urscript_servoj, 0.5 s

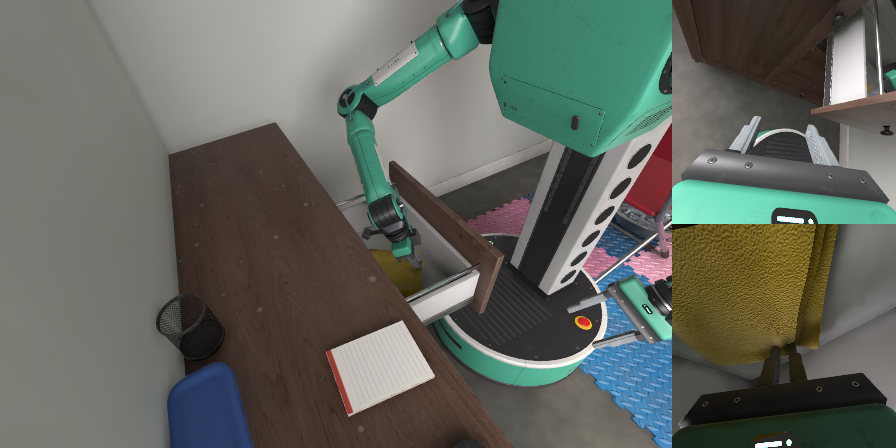R joints 53 32 -97 99 -103 64 -82, 409 -65 603, -34 23 -91, -53 -85 -1, 13. L joints 35 82 -122 134 -56 -45 141, 245 297 679, 58 -34 -74, -1 -91 42, 66. Torso joints 588. Camera 782 423 1342, -22 -70 -68, -91 40 -12
servoj([0.9315, 0.5535, -1.6922, 1.7252, -1.8012, 1.1221, -1.4293]) # right
rq_move(225) # right
servoj([0.6024, 1.4261, -2.1230, 2.3436, -0.9704, -0.7901, 2.4570]) # left
rq_move(102) # left
set_torso([0.588])

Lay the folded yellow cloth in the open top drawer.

servoj([0.9286, 0.5510, -1.6945, 1.7173, -1.8031, 1.1205, -1.4343]) # right
rq_move(239) # right
servoj([0.6021, 1.4268, -2.1233, 2.3442, -0.9713, -0.7899, 2.4569]) # left
